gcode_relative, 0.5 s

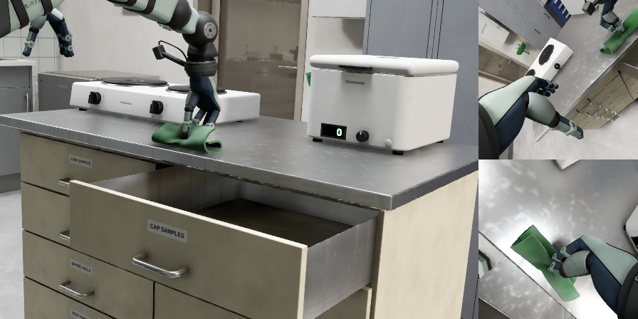R 602 -224 194, -51 0 -86, 86 0 -51, 0, tips 13 31 105, 18 41 105, 3 38 105, -11 38 102. L 460 35 338, 0 0 -100, -100 0 0, 81, tips 13 10 103, 18 -89 104, 3 -89 105, -11 -90 102. Camera -292 -1030 388, 78 59 -20, 61 -79 5

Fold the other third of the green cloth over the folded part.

T1 G91 G1 X5.2 Y0.2 Z-0.6 A-0.1 B-3.5 C-0.5 S0.1
T1 M100 (thumb) -5.7 -35.0 21.4
T1 M100 (index) 3.0 27.8 13.0
T1 M100 (middle) -2.5 19.2 6.3
T1 M100 (ring) 0.0 12.2 0.0
